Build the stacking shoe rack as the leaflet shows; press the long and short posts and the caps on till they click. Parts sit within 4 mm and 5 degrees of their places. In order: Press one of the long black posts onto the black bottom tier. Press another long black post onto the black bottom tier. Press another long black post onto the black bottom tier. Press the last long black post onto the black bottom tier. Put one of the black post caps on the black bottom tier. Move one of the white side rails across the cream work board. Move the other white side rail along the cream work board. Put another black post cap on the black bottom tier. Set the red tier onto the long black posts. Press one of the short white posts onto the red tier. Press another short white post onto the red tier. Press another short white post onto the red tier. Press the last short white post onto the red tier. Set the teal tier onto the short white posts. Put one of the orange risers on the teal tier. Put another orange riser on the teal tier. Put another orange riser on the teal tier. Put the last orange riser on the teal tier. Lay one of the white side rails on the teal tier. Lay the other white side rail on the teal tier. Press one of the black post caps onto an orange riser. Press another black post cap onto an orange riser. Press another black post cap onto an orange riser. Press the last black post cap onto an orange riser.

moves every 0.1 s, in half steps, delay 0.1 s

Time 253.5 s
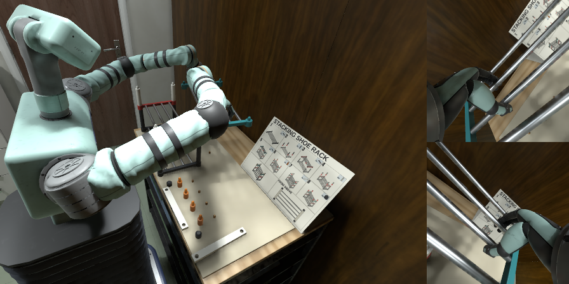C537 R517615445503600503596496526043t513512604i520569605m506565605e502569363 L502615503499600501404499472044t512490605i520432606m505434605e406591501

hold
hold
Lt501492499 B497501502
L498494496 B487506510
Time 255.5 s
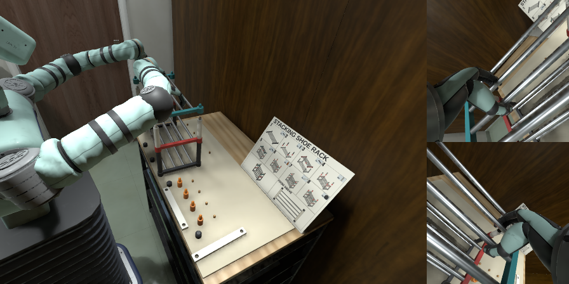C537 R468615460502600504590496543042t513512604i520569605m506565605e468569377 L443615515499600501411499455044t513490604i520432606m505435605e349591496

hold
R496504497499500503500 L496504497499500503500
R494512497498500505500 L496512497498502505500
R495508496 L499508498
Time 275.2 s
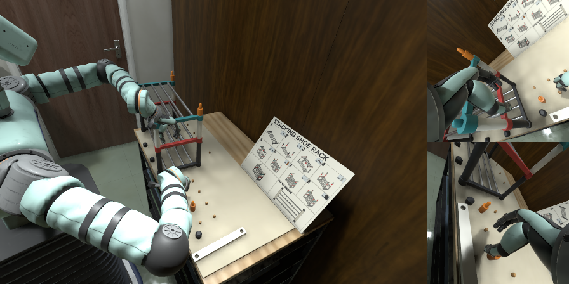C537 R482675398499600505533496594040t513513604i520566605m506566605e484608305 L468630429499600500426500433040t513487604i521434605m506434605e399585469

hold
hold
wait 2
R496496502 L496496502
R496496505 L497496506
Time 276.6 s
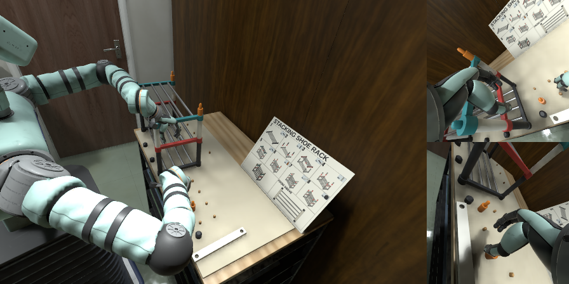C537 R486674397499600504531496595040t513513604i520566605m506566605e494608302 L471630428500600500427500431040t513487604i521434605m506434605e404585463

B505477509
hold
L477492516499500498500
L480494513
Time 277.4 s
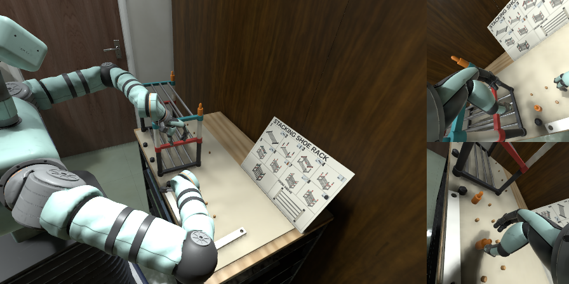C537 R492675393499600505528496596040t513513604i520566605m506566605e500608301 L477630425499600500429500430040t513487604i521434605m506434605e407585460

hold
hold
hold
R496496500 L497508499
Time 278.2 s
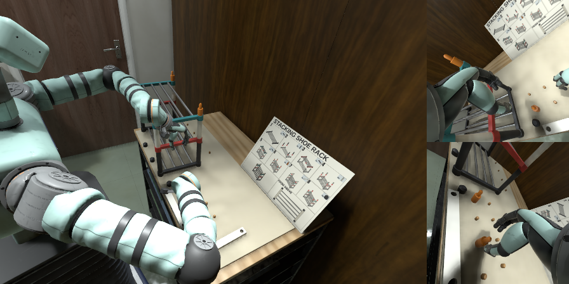C537 R492675393498600505529496596040t513513604i520566605m506566605e500608301 L477639424499600501429499430040t513487604i521434605m506434605e407592460

L483600498
L488602499
L493598499
L500582504
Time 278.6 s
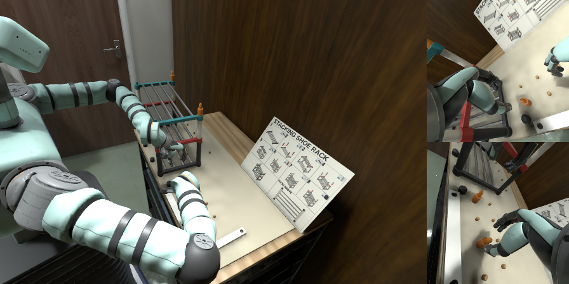C537 R492675393499600505528496596040t513513604i520566605m506566605e500608301 L475661424499600500429499430040t513487604i521434605m506434605e406606459

L505566506
L503544505
L501526502
hold
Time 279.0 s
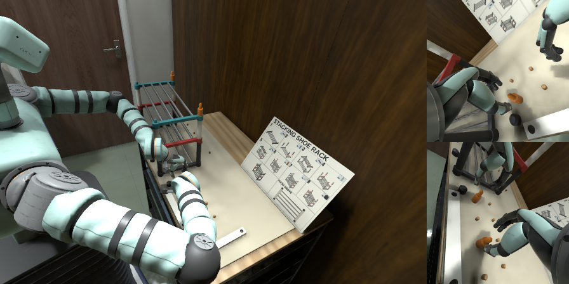C537 R492675393498600505529496596040t513513604i520566605m506566605e500608301 L476675425499600500429499430040t513487604i521434605m506434605e406613458

L498500501
hold
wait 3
L497496499
R499496498 L499496498
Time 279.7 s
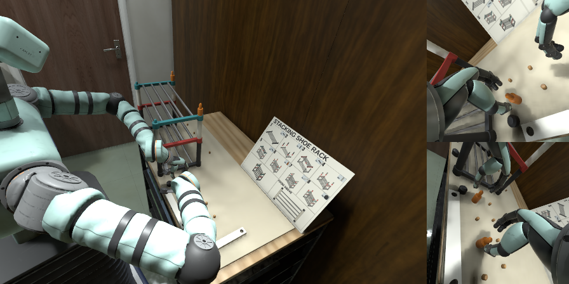C537 R492675393498600505528496596040t513513604i520566605m506566605e500608301 L477676425499600500429500430040t513487604i521434605m506434605e406614457

hold
hold
hold
R500510500 L497508499
R503524501499500498500 L498520496
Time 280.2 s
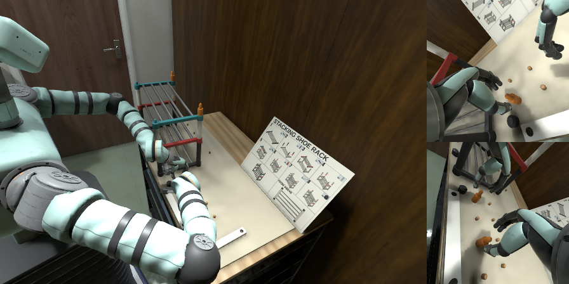C537 R492675393499600505528496596040t513513604i520566605m506566605e499609301 L477676425499600500429500430040t513487604i521434605m506434605e406614457

R503536501 L498532496
R498540501 L497538499
R496534500 L496534500
R496524500 L497524499
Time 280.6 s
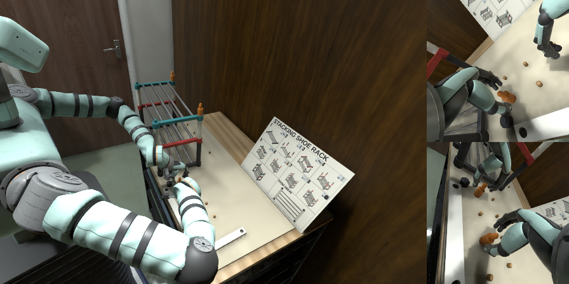C537 R493684393499600504528496596040t513513604i520566605m506566605e498614302 L477684424499600500429499430040t513487604i521434605m506434605e405619455

R497510499 L497510499
hold
L497498499
hold
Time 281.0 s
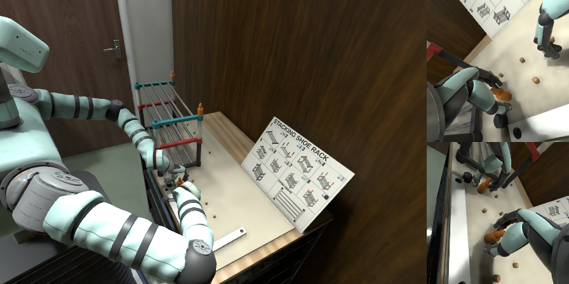C537 R493686393499600504528496596040t513513604i520566605m506566605e498615302 L477686424499600500429500430040t513487604i521434605m506434605e405620454

R498498501t500503500i500498500m500498500 Lt500497500i499503500m500503500
R498500501t500508500i500492500m500492500 L499500503t500491500i499508500m500508500
R497500499t500512500i500488500m500489500 L499502503501500502500t500488500i500512500m500512500
Rt500511500i500488500m500489500 L498502501t500488500i500511500m500512500
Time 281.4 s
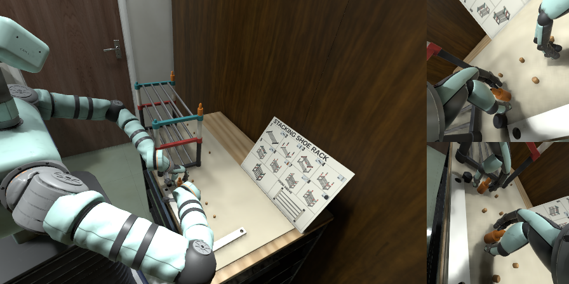C537 R493686393499600504528496596031t513518604i520561605m506561605e498616302 L477687424499600500429499430030t513482605i520439605m506439605e406621454

Rt500510500i500490500m500489500 Lt500490500i500510500
Rt500503499i500498499m499498499 Lt500496499i500501500m500502499
Rt501512496i499496498m499497498 L497494499t501488496i499503498m499505497
R497492499t502520492i498492497m499494496 L498486501t502480492i498507497m499509495
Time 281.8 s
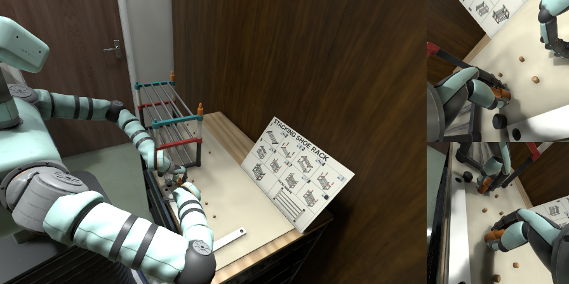C537 R493686393499600504528496596017t512524605i520554605m505553605e498616302 L477687424498600501429499430017t513476605i520446606m506446606e406621454

R497486499t503520492i498490497m500492497 L496472502t502480492i498509497
R497474499t502520492i498488496m500490496 L489456501502502499500t502480492i498512496m500511495
R496462502t502519493i499487496 L481442499502504499500e496466522
R493450504 L470424500499506498500e490452532
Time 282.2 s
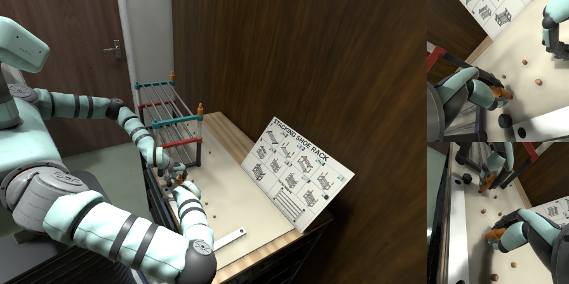C537 R493683393499600504528496596014t513527603i520554605m505553604e499613301 L476680424498600501428500431014t513473604i520446605m505447605e405616457

R488442506 L462410502500510500500m499511496
R480438513 L462400502500510500500
R473436521 L469394501500508500500
R469438527 L477390499501506502500
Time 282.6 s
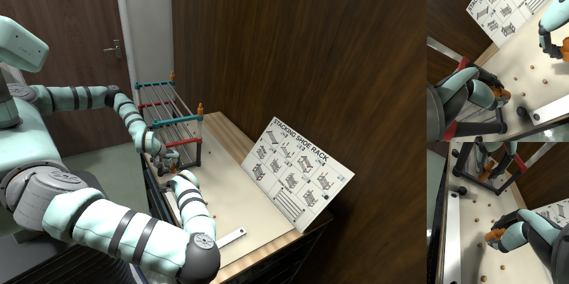C537 R490671395499600504529496596014t513527604i521553605m505553604e500606303 L469661424500600501423501436014t513473604i520446605m505447605e401603465

R467442531501500502500 L486388498501504502500
R467446533 L490390507499504503500
R469446536 L492390515
R470442538 L490390523500502500500
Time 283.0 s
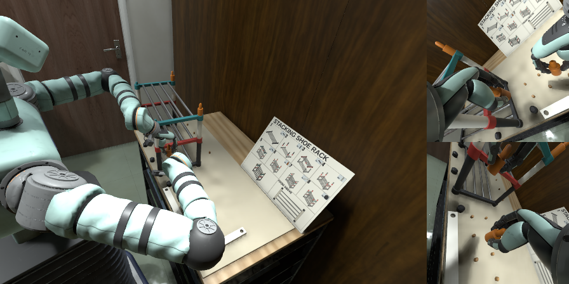C537 R483659402499600505529496596014t513527604i521553605m505553604e502603310 L467637425499600501421500438014t513473604i520446605m505447605e399586468

R472440537 L485394532500502500500t500480492
R475438534 L478406550500502500500
R477438530 L472418564500502500500
R477438530 L463432576500502500500
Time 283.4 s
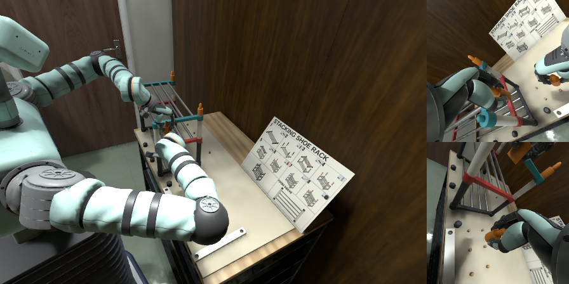C537 R478646410499600505529496596014t513527604i521553605m505553604e504597319 L463616434500600501420501440014t513473604i520446605m505447605e388575473

R478436532e502460539 L456444584500504500500e422502536
R479436533e499458541 L453460592
R479436533 L452474597501504502500
R478438532502500499500 L449482597
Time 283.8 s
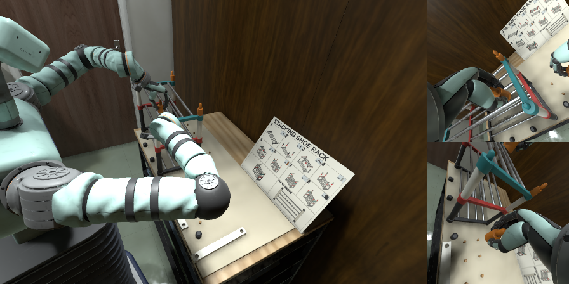C537 R474633417499600505529496596014t513527604i521553605m505553604e503588328 L454606453500600501419500442014t512473604i520446605m505447605e370576481

R475442531 L447490593502502499500
R469444532 L446492591502504499500
R463446533 L443494590500504500500
R459450535 L444496592500504500500
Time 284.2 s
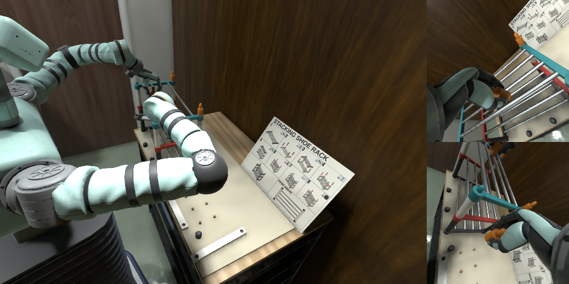C537 R468621424499600505529495596014t513527604i521553605m505553604e501580338 L443604474500600501417501444014t512473604i520446605m505447605e350579484

R457454534 L445498594
R457458534t503519493i497488496 L447500593503502501500
R460462532 L447502589503504501500
R465470527 L443504586500504500500
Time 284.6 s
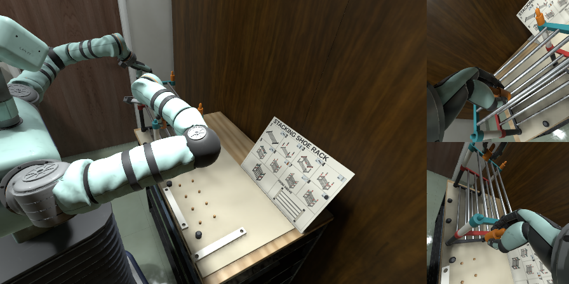C537 R459611432499600505529495596014t513527604i521553605m505553604e496573349 L431604495500600502415501447014t512473604i520446605m505447605e335581483

R469478523 L443502586500504500500
R473484518 L445506585t501481493
R481490512503500501500 L449510583503502501500
R489498506 L456508571503504501500
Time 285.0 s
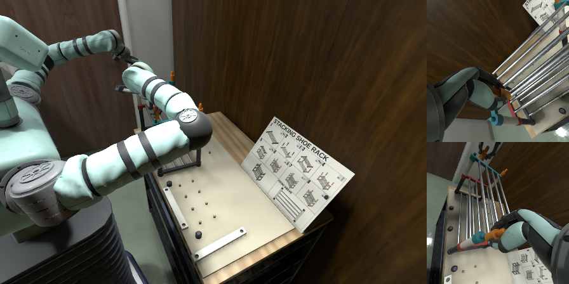C537 R452607438499600505529495596014t513527604i521553605m505553604e492570355 L418606515500600501414501449014t512473604i520446605m505447605e327582481

R496502500502500499500 L465506554
L476504537
R498498496 L486500521
L493498508
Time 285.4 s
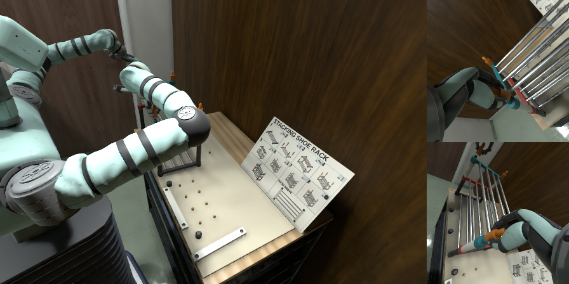C537 R451608439499600506529494596014t513526604i521553605m505553604e492570356 L412608526500600502413501451014t512473604i520447605m505447605e325583481

hold
hold
Ri497487495m500492497
L500496496500502500500
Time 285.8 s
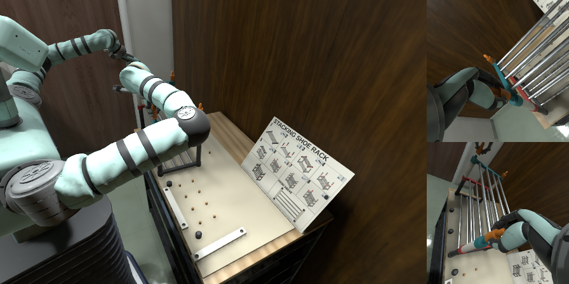C537 R451608439499600506529494596014t513526604i521553605m505553604e492570356 L411608527500600502413501450014t512473604i520447605m505447605e325584481

hold
R502498495
R503498494
hold
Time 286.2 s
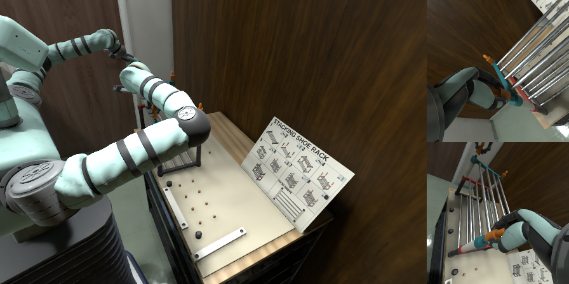C537 R451608438499600506529494596014t513526604i520553605m505553604e492570355 L411608527500600502413501451014t512473604i520447605m505447605e325584481

hold
hold
R498500496503500501500 L498498492510498497500
L496500488519498497500
R497500495503500501500 L497500490514500497500
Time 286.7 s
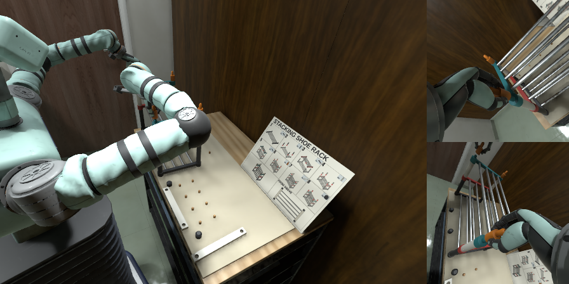C537 R451608438499600507529494596014t513526604i520553605m505553604e493571355 L411609527501600507413504450014t512473604i520447605m505447605e322583480

L499500494
R501506497 L499508498
R501514497 L499514498
R499518498 L501516497
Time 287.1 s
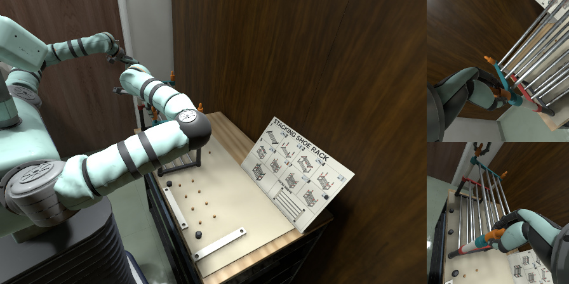C537 R451610438499600508529493596014t513526604i520553605m505553604e493572355 L410610526502599511413507451014t512473604i520447605m505447605e321583479

R499518498 L501516497
R501512497 L498512496
R501506497 L498506496
hold
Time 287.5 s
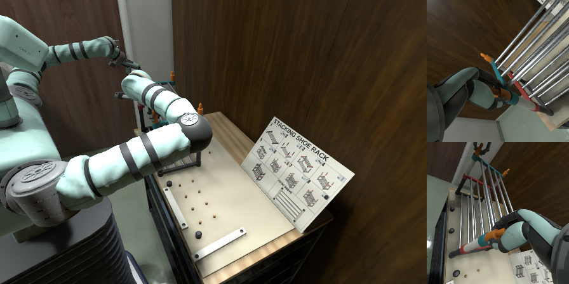C537 R451613438499600508529493596014t513526604i520553605m505552604e493574355 L411614526502599511413507451014t511473604i520447605m505447605e321584479

hold
R499498498t501510497i499493498m500496499 L501498497t501490497i499506498m500506497
R499496498t500499500i500499500m500499500 L501496497t501500500i500500501m500501500
Ri500501500m500501500 Lt500501500i500499500m500499500
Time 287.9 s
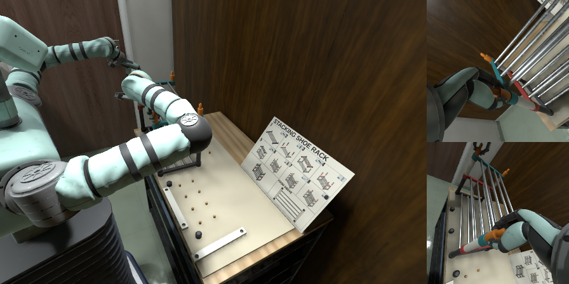C537 R451613438499600508529493596015t513526604i520553605m505553605e493574356 L411614526502599511413507451014t511474604i520447605m504447605e321584479

Rt500499500i500502500m500502500 Lt500501500i500498500m500498500
Rt500499500i500503500m500503500 Lt500501500i500498500m500498500
Rt500498500i500503500m500503500 L498494496t500502500i500497500m500497500
R500490496t500491500i500508500m500509500 L500484496t500510500i500491500m500490500
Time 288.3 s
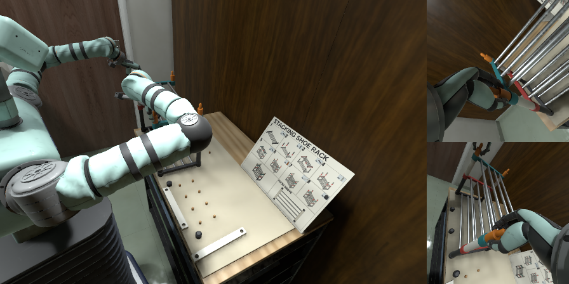C537 R451613438499600508529493596020t513523604i521556605m505555605e493574356 L411614526502599510413507451019t511476604i520444605m504445605e321584479

R500482496t500488500i500511500m500512500 L502472495t501513500i500488500m500488500
R501474497 L503458489i500491500m501491500
R501472497 L505448479
R505480493500498500500 L511454456
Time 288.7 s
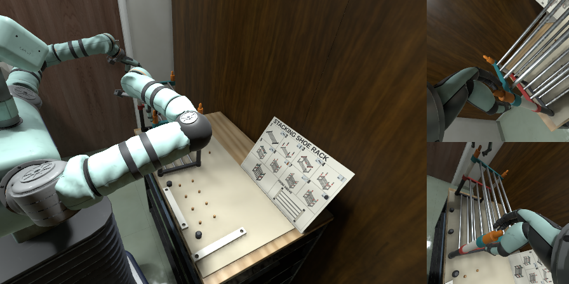C537 R451610439499600508529493596041t513513604i521566605m505567605e493571355 L411608525502599510413507451042t512488604i520433605m505433605e322582479

R511490487500494500500 L519466429498500501500
R524502481500492500500 L530478410
R534514475500490500500 L536488400498500501500
R546524467500486500500 L536498396
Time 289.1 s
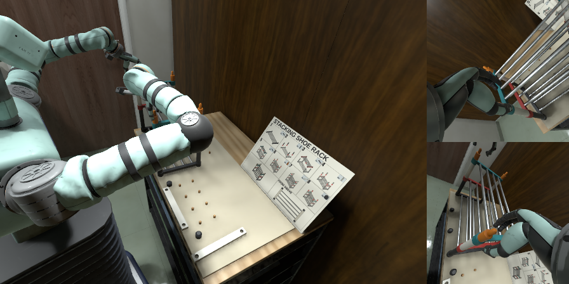C537 R455609436498600508524493597044t513511604i521567605m505568605e496574350 L416602510502599510413506451044t512489604i520432605m505433605e323579479

R552532462500484500500 L536504396496500502500
R553538459499484498500 L538508395
R554542456499484498500 L539512394
R554542456498484501500 L539512398497500499500
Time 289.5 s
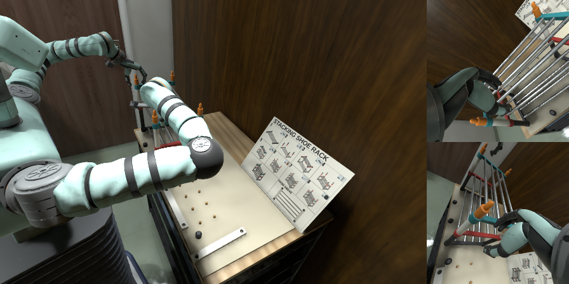C537 R466617428498600507512493599044t513511604i521567605m505568605e502584336 L425604487501600509413505450044t512489604i520432605m505433605e331580482

R552540457498484501500 L542510399
R549542456500484500500 L546512402
R548542454499484498500 L549512404496502502500
R546544454499484498500 L555512406
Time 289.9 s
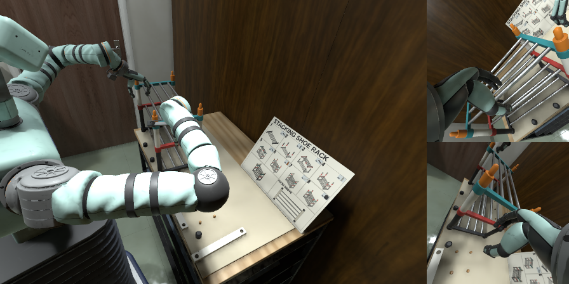C537 R478627419497600506500494600044t513511604i521567605m505568605e504592322 L434607466501600508413505450044t512489604i520432605m505433605e349579484

R540546452500484500500 L560512408497500499500
R537546449498484501500 L562514411
R536546448497484499500 L561516414e610500472
R534546448499484498500 L557520414497500499500e602506467
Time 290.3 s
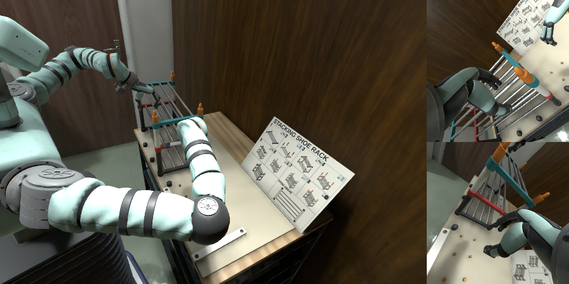C537 R487638408496600505487494599044t513511604i521567605m505568605e503597310 L448611446500600507413503450044t512489604i520432605m505433605e374578481

R531546448499484498500e489528454 L554526413e597508461
R529546447500484500500 L551530412e591508455
R526548446498486501500 L547534412497500499500e586510448
R527546443497486499500 L542536413e580518445
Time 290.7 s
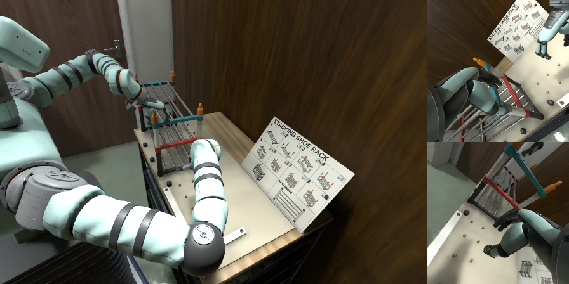C537 R494648397496600505476494597044t513511604i521567605m505568605e500602299 L461617427500600506414503450044t512489604i520432605m505433605e394578470

R524548442499486498500 L539546414
R525546444499488498500 L533554420497502499500
R525544444499488498500 L528564424
R528542445500488500500 L525572431497500499500
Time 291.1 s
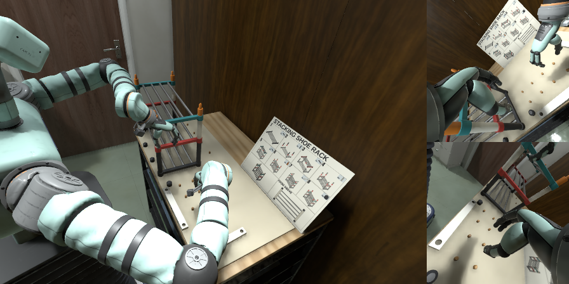C537 R500660384496600504466495594044t513511604i521567605m505568605e497605291 L470629409499600505413502450044t512489604i520432605m505433605e410584457

R530542446498488501500 L523578436
R533542447497488499500 L523586445497500499500
R533538447499490498500 L522592455495500498500
R533538447499490498500 L515596465
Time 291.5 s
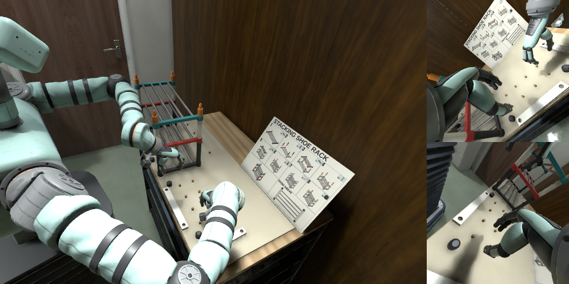C537 R508670372496600503458495590044t513511604i521567605m505568605e494608286 L476647395499600504414501450044t512489604i520432605m505433605e418597445

R532540449499490498500 L509598475
R531538455497492499500 L507600483
R527534461497492499500 L505598488497500499500
R520526469499494498500 L501580493
